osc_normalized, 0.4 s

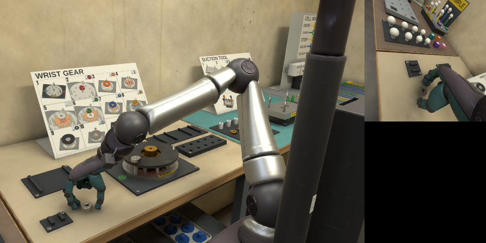R 392 310 867, -1 0 -100, 73 68 0, 40, tips 15 19 125, 23 74 126, 6 74 125, -10 40 66, -21 39 59. Base. Camera -242 604 1338, 68 -65 -34, -68 -73 5

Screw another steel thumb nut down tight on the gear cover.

[0.000, 0.000, 0.000, 0.000, 0.000, 0.000, 0.54, 0.001, 0.041, 0.000, 0.000, -0.057, 0.000, 0.000, -0.041, 0.000, 0.000, 0.000, 0.000, 0.000, 0.000, 0.000, 0.000, 0.000, 0.000]
